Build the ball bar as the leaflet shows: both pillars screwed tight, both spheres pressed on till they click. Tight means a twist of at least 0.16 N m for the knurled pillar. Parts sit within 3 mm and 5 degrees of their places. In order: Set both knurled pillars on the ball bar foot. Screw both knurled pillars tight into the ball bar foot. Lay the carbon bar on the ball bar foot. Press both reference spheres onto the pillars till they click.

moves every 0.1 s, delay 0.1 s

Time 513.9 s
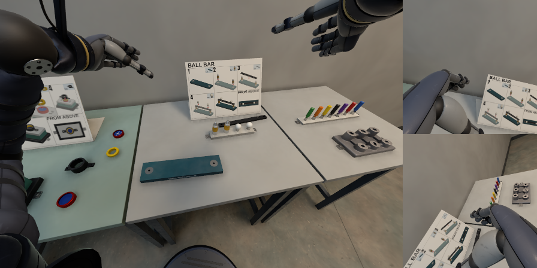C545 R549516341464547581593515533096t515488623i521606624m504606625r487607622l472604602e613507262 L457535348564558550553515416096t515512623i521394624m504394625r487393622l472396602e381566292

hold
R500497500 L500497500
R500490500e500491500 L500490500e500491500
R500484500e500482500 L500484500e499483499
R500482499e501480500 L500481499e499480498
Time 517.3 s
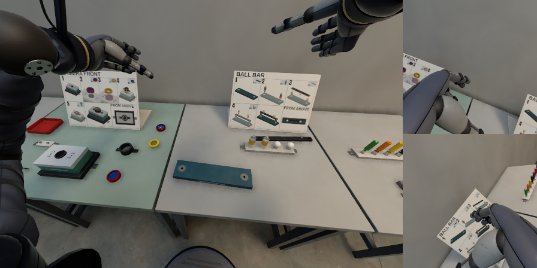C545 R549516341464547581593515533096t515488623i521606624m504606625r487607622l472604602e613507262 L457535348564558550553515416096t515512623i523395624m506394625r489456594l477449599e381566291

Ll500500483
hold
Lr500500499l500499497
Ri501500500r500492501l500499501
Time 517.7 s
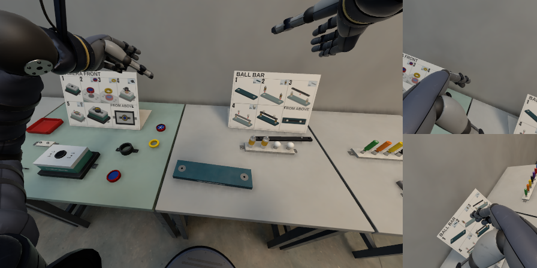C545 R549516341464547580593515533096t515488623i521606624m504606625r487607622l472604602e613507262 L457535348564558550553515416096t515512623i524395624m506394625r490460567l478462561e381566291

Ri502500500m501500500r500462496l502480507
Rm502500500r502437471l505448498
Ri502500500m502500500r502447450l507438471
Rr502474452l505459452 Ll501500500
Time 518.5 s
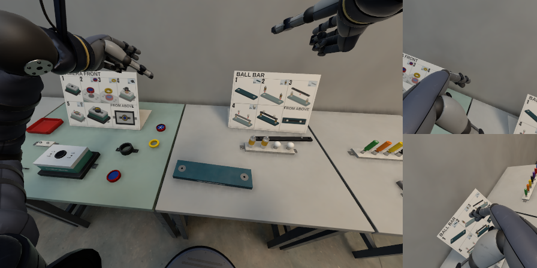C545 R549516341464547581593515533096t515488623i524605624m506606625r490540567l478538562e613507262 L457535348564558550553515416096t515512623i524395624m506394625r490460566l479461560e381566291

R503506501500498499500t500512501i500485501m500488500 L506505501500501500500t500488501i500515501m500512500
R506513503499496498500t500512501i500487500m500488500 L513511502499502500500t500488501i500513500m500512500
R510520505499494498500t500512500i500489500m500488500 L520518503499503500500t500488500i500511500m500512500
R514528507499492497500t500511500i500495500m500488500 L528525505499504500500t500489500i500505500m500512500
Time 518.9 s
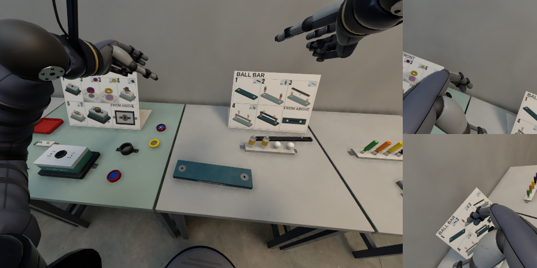C545 R551520342461548578592513537077t515500624i524590625m506594625r490540566l479539560e615510262 L461539349565559549551514415077t515500624i524410625m506406625r490460566l479461560e382567293

R517534507498489496500t500506500i500495500m500495500 L534531506498504500500t500494500i500505500m500505500
R518538508498488495500t500504500m500496500 L536533506498505500500t500499500i499500500
R518539509498488495500t500508500i500495500m500497500r500500499l500500499 L536534506498505500500t500492500i500505500m500503500r500500499l500500499
R517539509498487495500t500502500i500499500m500498500e518528483 L535534506498505500500t500498500i500501500m500503500r500500499
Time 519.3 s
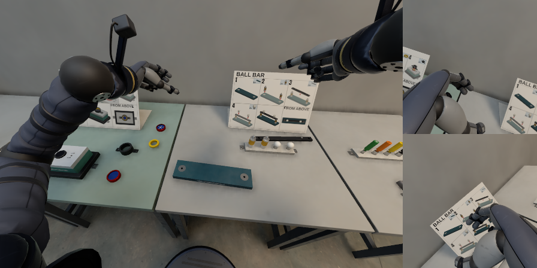C545 R557536345452553570585508552060t515509624i524584625m506585625r490540566l479539560e624522258 L475552351568560542545512411063t515492624i523415625m506414625r490460566l479461560e389575298

R517539508498487495500t500507500i500496500m500496500e516526482 L536533505498505500500t500492500i500505500m500505500
R518539508498488495500t500498500i500501500m501500500e514525483 L536533505498505500500t500502500i500499500m501500500r500500501
R518539508498488495500r500500501e511523485 L536534506498505500500r500500501
R518539509498488496500t500496500m500501500e509521486 L536535506498505500500m500499500
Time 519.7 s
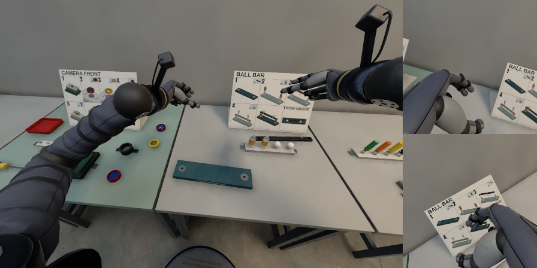C545 R564553349444559558574504567053t515513624i524581625m507582625r490540565l479539559e631533251 L491567354571561535538509408055t515487624i524418625m506417625r490460566l479461559e398584302

R518539510498488496500i500501500e507517488 L536534506498505500500
R517539509498487495500 L536533506498505500500
R517539509498487495500 L536533506498505500500e523514503
R518539509498488495500 L536534506498505500500e522513503
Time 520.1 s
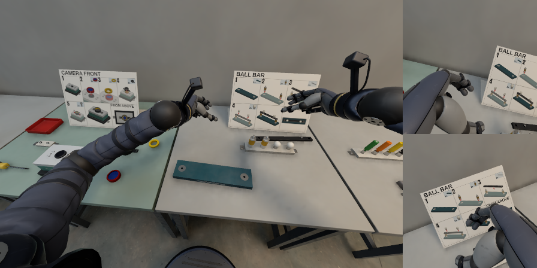C545 R572571352439565545560501580057t515510624i524583625m506583625r490540566l479539559e634541246 L507582356573562527530506405058t515490624i524417625m506417625r490460566l479461559e409592304

R517539509498488495500 L535534506498505500500
R516540509498488495500 L535534506498504500500
R514539509498488495500 L536533506498504500500
R511540509498489495500 L536534506498504500500
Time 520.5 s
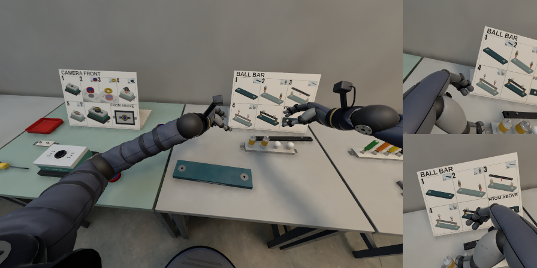C545 R579591356436571529542500591057t515510624i524583625m506583625r490540566l479539559e634546248 L525599360575563519522502403058t515490624i524417625m506417625r490460566l479461559e423600305

R506542510499490496500e495503518 L536533506499504500500e527509500
R501541510499492496500 L535532506499503500500e527507500
R498537509499493496500 L533530506499502500500e528507498
R496530507499495498500 L528525504499502500500e525507498
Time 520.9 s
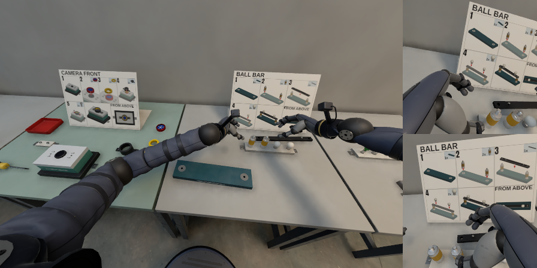C545 R580607360437575520531500595057t515510624i524583625m506583625r490540566l479539559e632547255 L539612362576564514518501402058t515490624i524417625m506417625r490460566l479461559e432603305

R497521504500496499500 L520518503e518505498
R499512502 L511510502
R500504501500499499500
R499501500500500499500 L500500500
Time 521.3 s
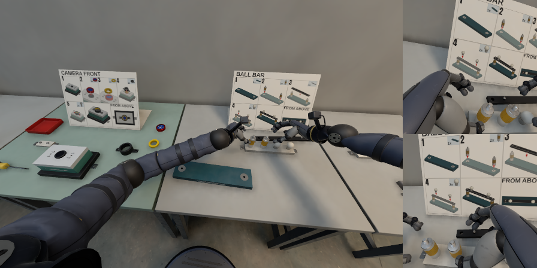C545 R580616362437576516525500597057t515510624i524583625m506583625r490540566l479539559e630551260 L547619363576564512516500401058t515490624i524417625m506417625r490460566l479461559e440605305

hold
hold
hold
R495504498500500502500t500505500i500495500m500495500 L506503498t500495500i500505500m500505500
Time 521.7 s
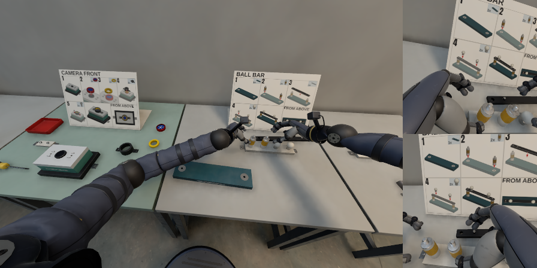C545 R580616362438577517526500597057t515510624i524583625m506583625r490540566l479539559e630551260 L547619363576564513516500401058t515490624i524417625m506417625r490460566l479461559e440605305

R490508497501500503500 L511506496
R489511497501500503500t500505500i500495500m500495500 L513508496t500495500i500505500m500505500
R490511499501500503500t500504500i500495500m500495500 L512509498t500496500i500505500m500505500
R491510500t500504500i500495500m500495500e499508504 L511509499t500496500i500505500m500505500
